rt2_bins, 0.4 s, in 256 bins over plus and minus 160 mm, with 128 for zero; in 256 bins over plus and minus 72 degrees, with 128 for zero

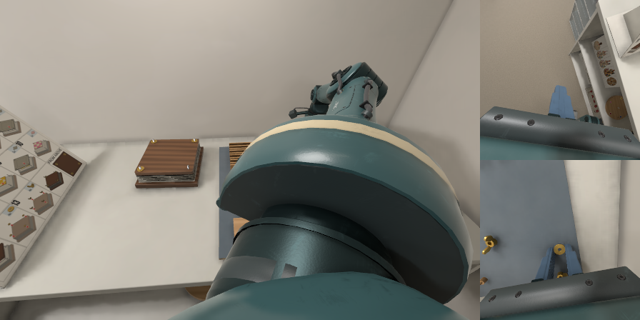R 113 -804 20, 0 0 -100, 49 -87 0, 21. L 428 251 203, 37 -1 -93, -1 -100 0, 0. Base. Head -64 40. Camera 66 -76 515, 33 -69 -64, -90 -43 0

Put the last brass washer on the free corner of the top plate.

0 132 132 147 128 128 128 222 128 128 128 128 128 128 255 128 128 128 128 128
